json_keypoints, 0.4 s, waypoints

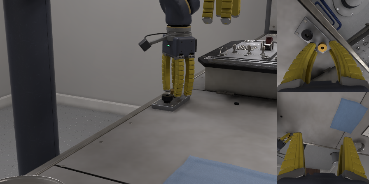R 591 -529 1030, 0 0 -100, -20 -98 0, 110. L 501 -223 806, 0 0 -100, -50 87 1, 39. Camera 540 -1278 1103, -13 95 -27, 99 13 0
{"right": {"points": [591.2, -528.6, 1150.3, 604.2, -465.4, 1030.0, 578.3, -592.9, 1030.6]}, "left": {"points": [501.5, -223.3, 926.3, 486.1, -197.1, 806.4, 515.7, -248.7, 806.1]}}

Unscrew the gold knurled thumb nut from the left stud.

{"right": {"points": [591.2, -528.7, 1150.3, 604.2, -465.5, 1030.0, 578.2, -593.0, 1030.6]}, "left": {"points": [501.3, -223.3, 920.3, 486.3, -197.6, 800.4, 515.4, -248.3, 800.2]}}
